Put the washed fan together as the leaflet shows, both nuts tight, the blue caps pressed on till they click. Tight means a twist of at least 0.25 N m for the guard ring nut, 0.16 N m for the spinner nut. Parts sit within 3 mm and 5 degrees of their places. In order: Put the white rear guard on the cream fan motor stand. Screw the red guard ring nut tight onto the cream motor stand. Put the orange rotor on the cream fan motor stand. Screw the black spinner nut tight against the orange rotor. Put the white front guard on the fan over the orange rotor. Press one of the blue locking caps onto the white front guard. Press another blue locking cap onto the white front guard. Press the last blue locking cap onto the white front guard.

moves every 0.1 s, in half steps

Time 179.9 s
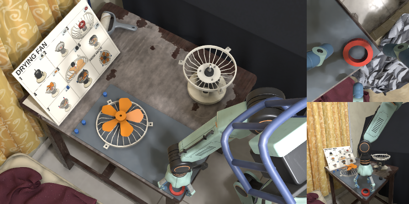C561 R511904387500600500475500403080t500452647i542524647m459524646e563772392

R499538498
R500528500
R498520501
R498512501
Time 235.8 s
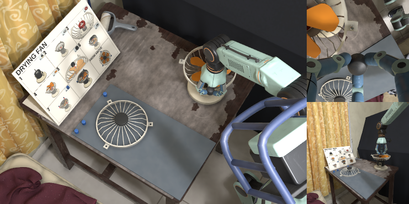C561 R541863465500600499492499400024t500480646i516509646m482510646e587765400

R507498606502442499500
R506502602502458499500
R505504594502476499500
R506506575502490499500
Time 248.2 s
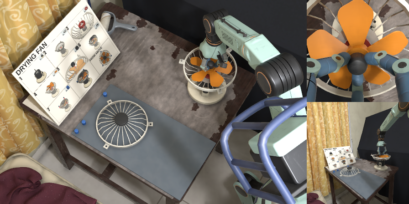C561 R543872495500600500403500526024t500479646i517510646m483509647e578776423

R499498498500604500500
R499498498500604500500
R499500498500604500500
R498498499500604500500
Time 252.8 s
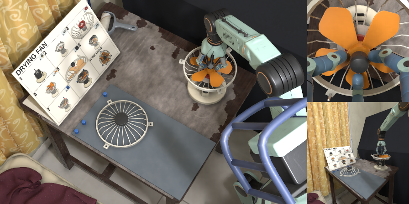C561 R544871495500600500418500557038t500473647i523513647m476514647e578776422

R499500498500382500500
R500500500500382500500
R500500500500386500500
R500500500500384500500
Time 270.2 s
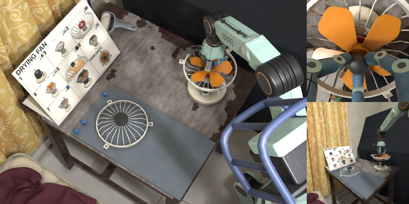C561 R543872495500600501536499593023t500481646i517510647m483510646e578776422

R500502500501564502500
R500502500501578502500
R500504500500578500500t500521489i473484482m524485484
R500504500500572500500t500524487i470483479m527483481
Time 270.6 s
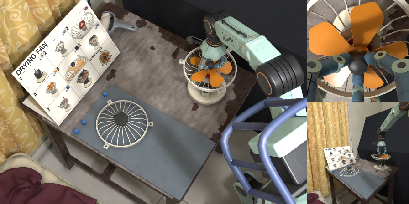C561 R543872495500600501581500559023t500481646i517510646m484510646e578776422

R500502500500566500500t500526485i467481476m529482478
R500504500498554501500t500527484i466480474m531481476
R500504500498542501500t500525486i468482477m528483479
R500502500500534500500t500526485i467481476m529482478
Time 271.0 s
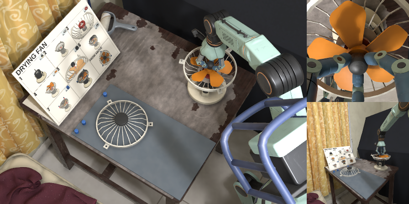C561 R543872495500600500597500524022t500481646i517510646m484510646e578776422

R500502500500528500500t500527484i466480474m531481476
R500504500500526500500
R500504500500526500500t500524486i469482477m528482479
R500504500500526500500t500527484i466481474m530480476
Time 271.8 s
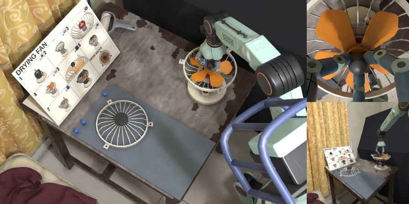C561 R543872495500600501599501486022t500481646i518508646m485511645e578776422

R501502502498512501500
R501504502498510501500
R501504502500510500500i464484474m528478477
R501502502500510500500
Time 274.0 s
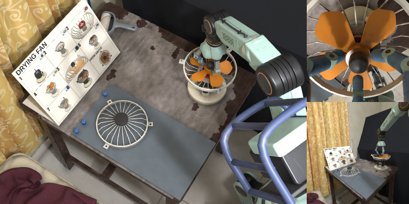C561 R543870495499600501598501480045t500470646i526515646m474515646e578775421

R461442478500486500500t500487500i511506500m489506500
R430456464500472500500
R411474456500460500500
R406490454498452501500
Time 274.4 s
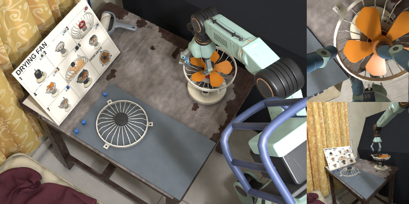C561 R529860488499600501600501499068t500458646i536521646m464521646e576774417

R407500455498446501500
R405506456500442500500
R405510456500440500500
R407514457498436501500
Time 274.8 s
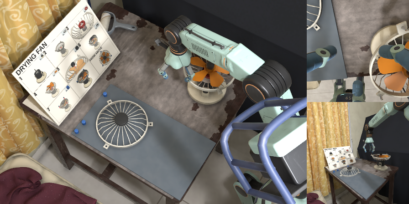C561 R508861478500600501591500542070t500457646i537521646m463521646e567778417

R409516457498434501500
R409520455501434502500
R408522453501434502500
R408524453498436501500
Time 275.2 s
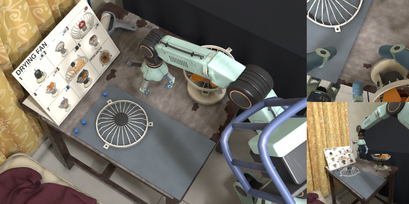C561 R488865467500600501559500581070t500457646i537521646m463521646e557784417

R409526455498440501500
R410530454499444502500
R414538453501450502500
R420548458501456502500
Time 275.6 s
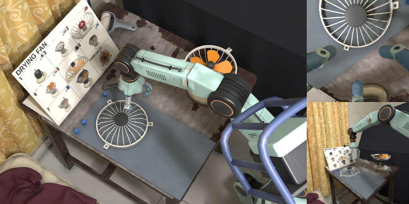C561 R468872457500600500519500598070t500457646i537521646m463521646e544795416

R438564470501468502500
R460574482501480502500
R481568493499490502500
R496552499
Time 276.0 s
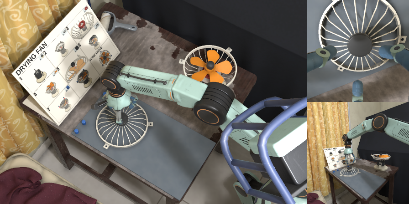C561 R458887452500600500501500600070t500457646i537521646m463521646e535806416

R501528502
R502510499
hold
hold
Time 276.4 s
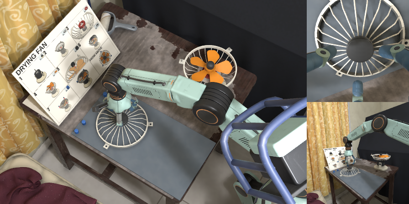C561 R458890452499600499501501600070t500457646i537521646m463521646e535806417

R499522502
R497542503502502499500
R496544501
R498534499
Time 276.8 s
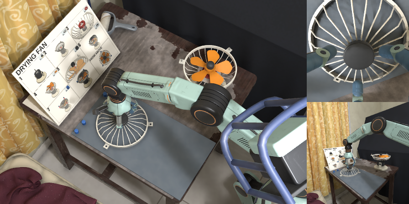C561 R458897452500600500502500600070t500457646i537521646m463521646e534809417

R500524500
R499514502
R498508501
R499504498
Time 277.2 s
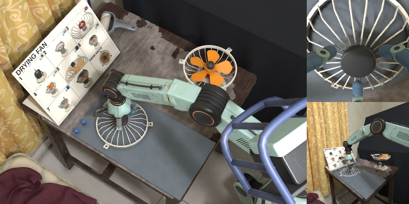C561 R457901453500600500502500600070t500457646i537521646m463521646e533811418

hold
R500502500
hold
hold
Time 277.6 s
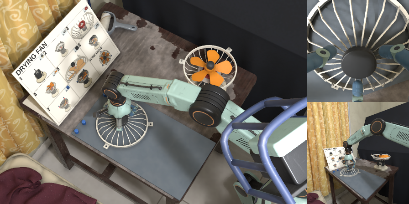C561 R458901452500600500502500600070t500457646i537521646m463521646e533811418

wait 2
Rt500504500i496498500m504498500
hold
Rt500505500i496498500m504498500
Rt500504500i496498500m504498500
R500500500t500504500i496498500m504498500
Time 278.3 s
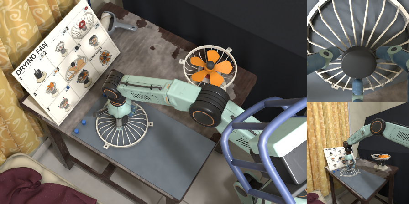C561 R458901452500600500502500600060t500462646i533519646m466519646e533811418

Rt500504500i496498500m504498500
Rt500504500i496498500m504498500
Rt500504500i496498500m504498500
Rt500504500i499500500m504498500
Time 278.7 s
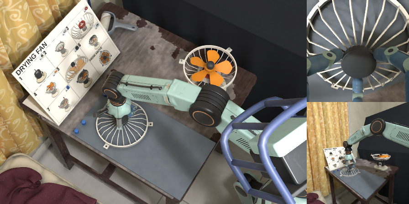C561 R458901452500600500502500600051t500468646i529517647m470517647e533811418

Rt500504500i501500500m504498500
Rt500501500i499499500m501499500
Rt500506498i490494497m509495497
Rt500512496i482490494m516490494
Rt500516494i478488491m521488491
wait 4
R500502500
hold
hold
R500478500
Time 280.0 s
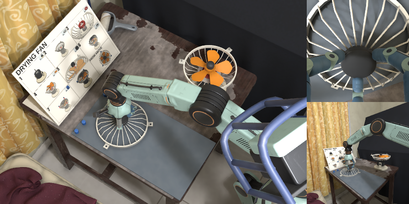C561 R458901452500600500502500600047t500470646i528516646m472516646e533811418

R501452502
R505428505
R515416508
R525412514
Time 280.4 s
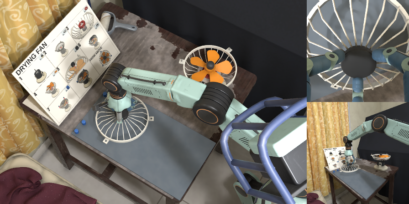C561 R459887453499600500502500600046t500470646i528516646m472516646e536805417

R531418516499498498500
R536422519499492498500
R541426522499486498500
R546430523500482500500
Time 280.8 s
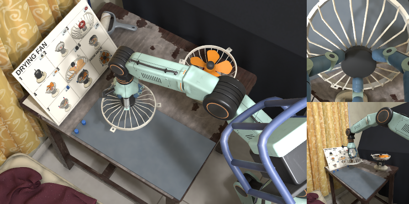C561 R467870458500600500496500600046t500470646i528516646m472516646e543796417

R550432523500480500500
R558440528499478498500
R562450530499474498500
R572462534499472498500
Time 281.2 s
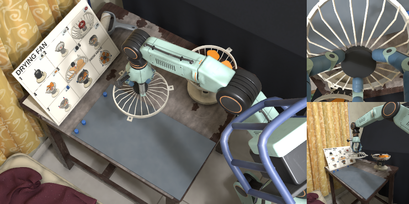C561 R480856464500600500478500598046t500470646i528516646m472516646e553787417

R576474533500472500500
R578484534500472500500
R579492536499472498500
R579498538499470498500
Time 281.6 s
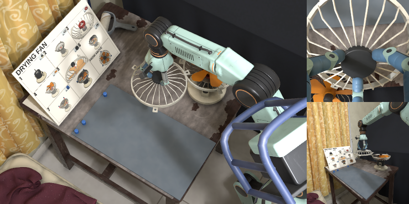C561 R497853471499600500458500591046t500470646i528516646m472516646e563780416

R580500540499472498500
R580500540500474500500
R577500539500474500500
R577500539501476498500
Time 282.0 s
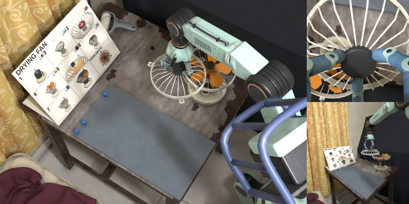C561 R514853480499600499439500580046t500470646i528516646m472516646e571776416

R577500539501480498500
R579500538500484500500
R580500540500486500500
R574500535
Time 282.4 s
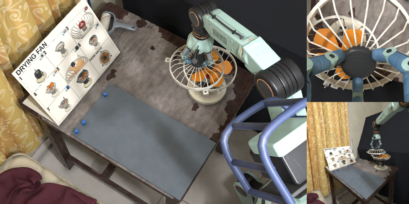C561 R532853489499600499429500571046t500470646i528516646m472516646e577774417

R563502532
R546502523
R529500515
R515498508
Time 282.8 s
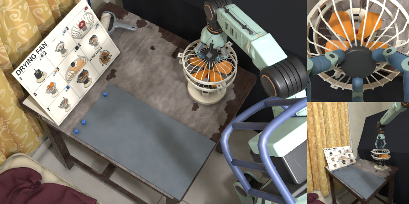C561 R542853494499600499429500570046t500470646i528516646m472516646e580773418

R507498504
R502500501
hold
hold
hold
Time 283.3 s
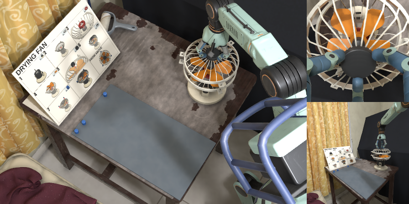C561 R544853495500600500429500570046t500470646i528516646m472516646e580773418

R499510498500498500500
R499520498
R500520500500498500500
R500516500
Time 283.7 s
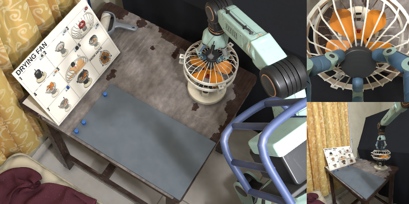C561 R543857495500600500428500569046t500470646i528516646m472516646e580774419

R500510500
R500504500
hold
hold
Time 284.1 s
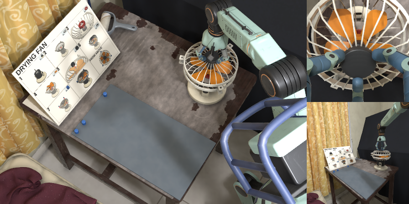C561 R543858495500600500428500569046t500470646i528516646m472516646e580774419

hold
R499500498
R499502498
R500504500i479490491m521490492
R500504500
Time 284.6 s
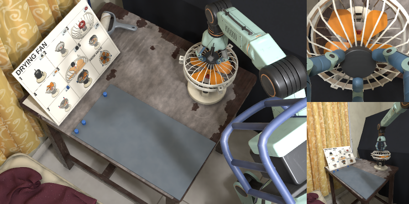C561 R543859495500600500428500569046t500470646i528516646m472516646e580774419

R500504500
R499502498
R499502498
R500502500
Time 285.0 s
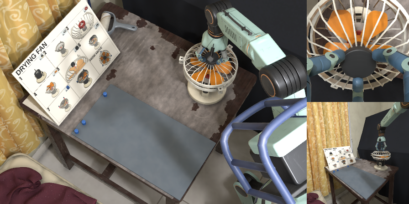C561 R543860495500600500428500569046t500471646i527516646m472516646e580774419

R501504502
R501504502
R499504502
hold
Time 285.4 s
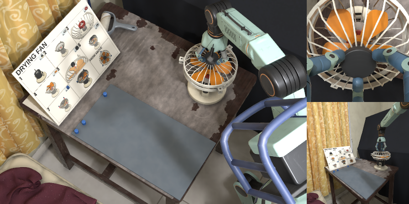C561 R543861495500600500428500569046t500471646i527516646m472516646e579774420

R498502499
R499504498
hold
R502504499
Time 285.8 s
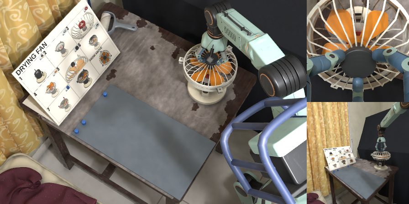C561 R543861495500600500428500569046t500471646i527516646m472516646e579774420

R502508499
R500510500
R500508500
R500506500
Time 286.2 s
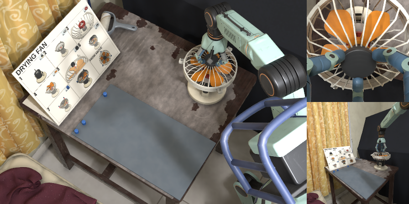C561 R543863495500600500428500569046t500471646i527516646m472516646e579774420

R502504499
hold
R500502500
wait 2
Rt500507498i489495497m511495497
Rt500501500i499500500m501500500
Rt500498500i502501500m498501500
Rt500496500i503502500m497502500
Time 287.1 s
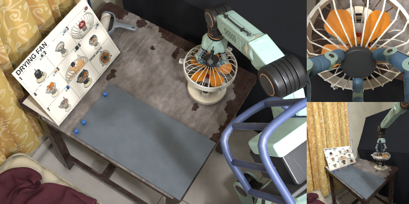C561 R543863495500600500428500569050t500469646i529517646m471517646e579774420

Rt500491500i507504500m493504500
Rt500491500i508504500m492505500
Ri508504500m492505500
Ri502501500m494503500
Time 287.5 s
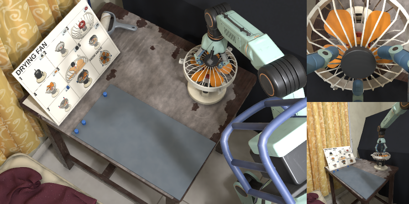C561 R543864495500600500428500569067t500460646i536521646m464521646e579775420

Rm498501500
Rm502499500
hold
hold
R488478493t500511500i490494500m509495500
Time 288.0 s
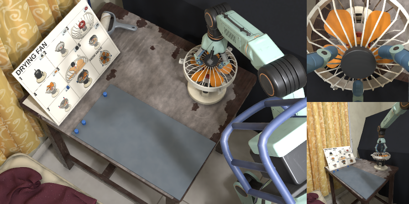C561 R543863495500600500428500569067t500459646i536520646m464521646e579775420

R472458481500502500500m510494500
R445464466500506500500t500511500i490494500m510494500
R421482454500510500500t500510500i490495500m510494500
R406494447500514500500t500504500i496498500m508495500
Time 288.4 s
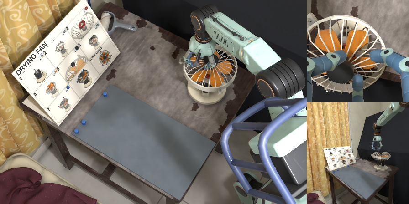C561 R529857486500600500432500573038t500474646i523513647m476514646e577773417

R406500445501514502500t500504500i496498500m504498500
R408504445501516502500t500501500m501500500
R408508447498518501500t500507498i491495497m507496497
R408516447498518501500t500501500i499500500m500499500
